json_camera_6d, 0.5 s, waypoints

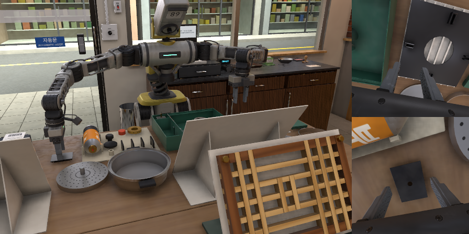R -458 140 1143, 1 93 36, 27 35 -90, 76. L 304 -80 1358, 1 93 36, 95 -12 28, 40. Base. Camera 564, -1 -93 -36
{"right": {"position": [-0.458, 0.140, 1.143], "rotation": [0.963, -0.108, 0.245, 0.267, 0.346, -0.899], "gripper": 0.076}, "left": {"position": [0.304, -0.080, 1.358], "rotation": [-0.302, -0.342, 0.890, 0.953, -0.118, 0.278], "gripper": 0.040}, "base": [0.000, 0.000, 0.000]}

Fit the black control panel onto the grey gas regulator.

{"right": {"position": [-0.457, 0.149, 1.148], "rotation": [0.963, -0.108, 0.245, 0.268, 0.345, -0.900], "gripper": 0.076}, "left": {"position": [0.304, -0.080, 1.358], "rotation": [-0.302, -0.342, 0.890, 0.953, -0.118, 0.278], "gripper": 0.040}, "base": [0.000, 0.000, 0.000]}
